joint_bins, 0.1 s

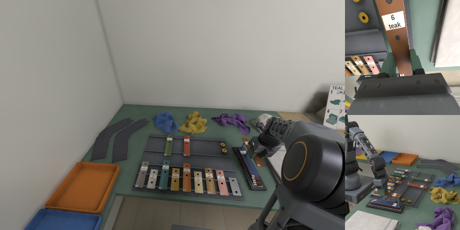R joints 26 12 110 5 52 -34, 449 -173 117, 13 2 -99, 9 -100 0, 35. Torso joints 405. Base. Camera 27 176 628, 80 9 -60, 11 -99 0

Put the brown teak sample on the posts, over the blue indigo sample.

128 129 128 128 127 128 80 128 128 128 128
